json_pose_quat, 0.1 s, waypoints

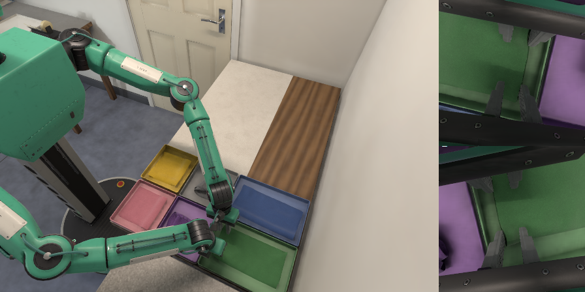R 748 -29 43, 17 18 -97, 98 1 18, 24. L 746 51 43, 17 -17 -97, -99 -1 -17, 24. Base. Camera 884 -277 1013, -27 55 -79, 90 44 0
{"right": {"position": [0.748, -0.029, 0.043], "rotation": [0.001, -0.691, -0.712, -0.124], "gripper": 0.024}, "left": {"position": [0.746, 0.051, 0.043], "rotation": [0.001, -0.701, 0.703, -0.122], "gripper": 0.024}, "base": [0.000, 0.000, 0.000]}

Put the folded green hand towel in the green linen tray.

{"right": {"position": [0.744, -0.030, 0.072], "rotation": [-0.010, -0.689, -0.711, -0.136], "gripper": 0.026}, "left": {"position": [0.741, 0.051, 0.072], "rotation": [0.014, -0.702, 0.700, -0.132], "gripper": 0.026}, "base": [0.000, -0.001, 0.000]}
